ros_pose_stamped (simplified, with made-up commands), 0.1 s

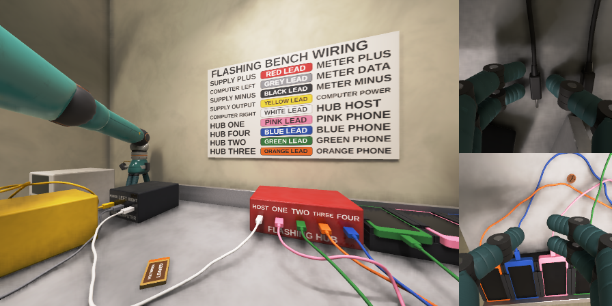R 447 -194 214, 0 0 -100, -21 98 0, 21, tips 0 -19 146, 12 19 147, -12 19 147. L 459 712 17, 0 0 -100, 89 46 0, 19, tips 0 19 145, 12 -17 146, -12 -17 146. Base. Head 36 0. Camera 172 53 188, 81 59 0, 59 -81 0
right_pose: {position: {x: 0.4472, y: -0.1938, z: 0.2137}, orientation: {x: -0.107, y: 0.994, z: -0.001, w: 0.001}}
right_gripper: {position: 0.0209}
right_thumb: {thumb_x: 0.0000, thumb_y: -0.0193, thumb_z: 0.1456}
right_index: {index_x: 0.0115, index_y: 0.0187, index_z: 0.1466}
right_middle: {middle_x: -0.0115, middle_y: 0.0188, middle_z: 0.1468}
left_pose: {position: {x: 0.4590, y: 0.7116, z: 0.0165}, orientation: {x: 0.522, y: 0.853, z: -0.001, w: 0.002}}
left_gripper: {position: 0.0186}
left_thumb: {thumb_x: 0.0000, thumb_y: 0.0185, thumb_z: 0.1452}
left_index: {index_x: 0.0115, index_y: -0.0171, index_z: 0.1463}
left_middle: {middle_x: -0.0115, middle_y: -0.0172, middle_z: 0.1464}
base: {forward: 0.0000, left: 0.0000, turn_left: 0.000}
head: {pan: 0.629, tilt: 0.000}

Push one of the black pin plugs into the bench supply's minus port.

right_pose: {position: {x: 0.4474, y: -0.1936, z: 0.2137}, orientation: {x: -0.107, y: 0.994, z: -0.001, w: 0.001}}
right_gripper: {position: 0.0215}
right_index: {index_x: 0.0115, index_y: 0.0184, index_z: 0.1470}
right_middle: {middle_x: -0.0115, middle_y: 0.0183, middle_z: 0.1469}
left_pose: {position: {x: 0.4592, y: 0.7116, z: 0.0156}, orientation: {x: 0.522, y: 0.853, z: -0.001, w: 0.003}}
left_gripper: {position: 0.0106}
left_thumb: {thumb_x: 0.0000, thumb_y: 0.0149, thumb_z: 0.1452}
left_index: {index_x: 0.0115, index_y: -0.0133, index_z: 0.1463}
left_middle: {middle_x: -0.0115, middle_y: -0.0122, middle_z: 0.1464}
head: {pan: 0.627, tilt: 0.000}
